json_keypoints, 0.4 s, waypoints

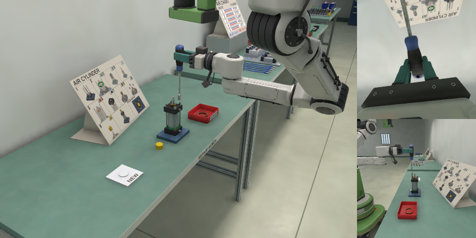R 817 -149 359, 97 23 2, -23 97 -2, 32. Base. Camera -52 676 684, 65 -61 -45, -68 -73 1
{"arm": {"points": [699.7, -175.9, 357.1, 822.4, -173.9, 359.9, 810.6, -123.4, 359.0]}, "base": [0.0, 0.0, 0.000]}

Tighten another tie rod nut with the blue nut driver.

{"arm": {"points": [704.2, -193.6, 357.1, 812.7, -141.4, 360.6, 802.5, -124.2, 359.2]}, "base": [0.3, 0.4, 0.000]}
